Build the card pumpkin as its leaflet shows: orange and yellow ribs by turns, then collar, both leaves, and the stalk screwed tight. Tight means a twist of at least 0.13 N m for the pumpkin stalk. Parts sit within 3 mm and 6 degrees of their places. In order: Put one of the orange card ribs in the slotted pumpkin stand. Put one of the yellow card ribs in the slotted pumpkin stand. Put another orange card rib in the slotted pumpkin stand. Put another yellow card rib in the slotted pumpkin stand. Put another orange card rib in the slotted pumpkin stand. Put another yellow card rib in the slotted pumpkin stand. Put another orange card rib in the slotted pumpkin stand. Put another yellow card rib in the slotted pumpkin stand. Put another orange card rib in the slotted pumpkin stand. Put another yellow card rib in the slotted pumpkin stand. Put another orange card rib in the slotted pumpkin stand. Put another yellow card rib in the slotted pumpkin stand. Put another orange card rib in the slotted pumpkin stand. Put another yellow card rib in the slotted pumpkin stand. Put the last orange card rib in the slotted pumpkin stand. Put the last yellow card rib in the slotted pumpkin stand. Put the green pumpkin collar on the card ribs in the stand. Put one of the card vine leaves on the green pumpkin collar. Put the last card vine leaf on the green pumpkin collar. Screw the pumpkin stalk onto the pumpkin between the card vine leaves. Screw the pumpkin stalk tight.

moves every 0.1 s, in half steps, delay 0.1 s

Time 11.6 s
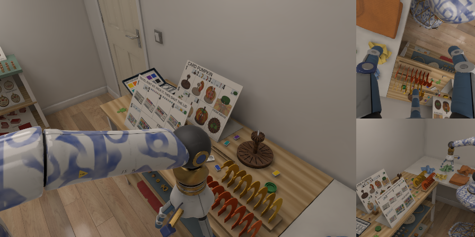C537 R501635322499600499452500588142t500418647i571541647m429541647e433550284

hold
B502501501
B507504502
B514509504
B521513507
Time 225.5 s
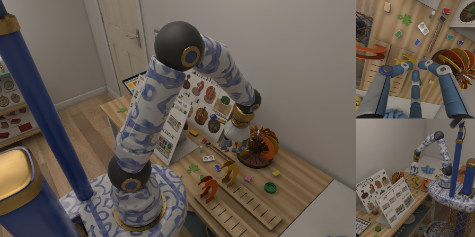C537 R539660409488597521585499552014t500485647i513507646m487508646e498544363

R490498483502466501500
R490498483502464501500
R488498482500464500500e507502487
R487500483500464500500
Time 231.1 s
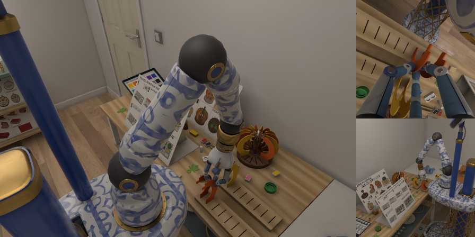C537 R523679386478596483439500579005t500490648i509506647m492506648e510550361

Ri495496499
Rt500514493i486491490m516490490
Rt500525486i474484477m529483478
R500496500t500533478i467480465m536479466
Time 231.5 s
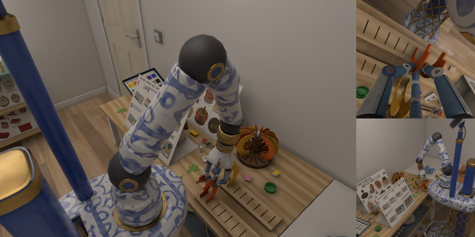C537 R523679386478596483439499579000t500490646i505504646m493504646e510551361

R500492500
R500482500
R500466500t500529479
R501448498
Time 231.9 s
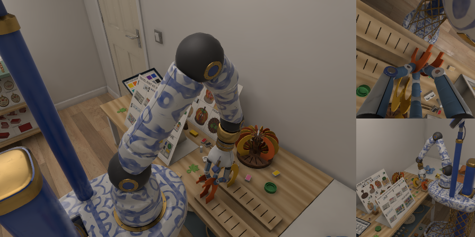C537 R523676386478596483439500579000t500493646i504504646m495504645e508549361

R501432496
R500418497
R499408502
R499406504499506502500
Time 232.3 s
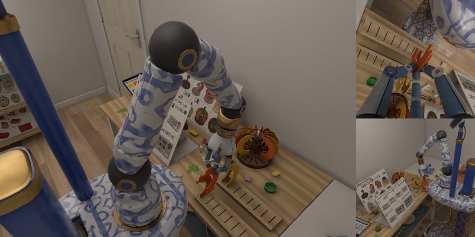C537 R523660386478596484439500579000t500492646i504504646m495504645e496542357

R503414507499514502500
R509434511500522500500
R515458513502530501500
R518476513500534503500
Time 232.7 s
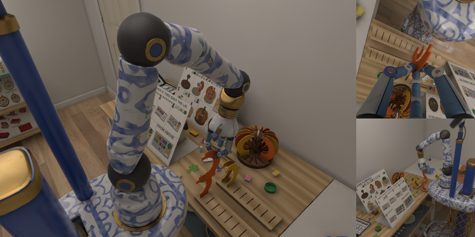C537 R524643388477596487450500586000t500492646i504504646m495504645e483538356

R519486514499536502500
R517492517500536500500
R515494516500536500500
R513496517500536500500
